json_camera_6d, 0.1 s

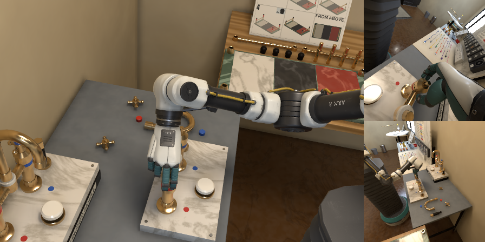R -31 138 984, -9 73 68, -3 68 -73, 48, tips 15 15 124, 24 78 125, 6 78 126, -10 40 66, -21 39 60. Base. Camera 938, 8 -72 -69
{"arm": {"position": [-0.031, 0.138, 0.984], "rotation": [0.996, 0.088, 0.034, -0.035, 0.682, -0.731], "gripper": 0.048, "thumb": [0.015, 0.015, 0.124], "index": [0.024, 0.078, 0.125], "middle": [0.006, 0.078, 0.126], "ring": [-0.010, 0.040, 0.066], "little": [-0.021, 0.039, 0.060]}, "base": [0.000, 0.000, 0.000]}

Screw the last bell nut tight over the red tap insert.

{"arm": {"position": [-0.032, 0.138, 0.984], "rotation": [0.985, -0.039, 0.166, 0.147, 0.685, -0.713], "gripper": 0.048, "thumb": [0.015, 0.015, 0.124], "index": [0.024, 0.077, 0.125], "middle": [0.006, 0.078, 0.126], "ring": [-0.010, 0.040, 0.065], "little": [-0.021, 0.039, 0.060]}, "base": [0.000, 0.000, 0.000]}
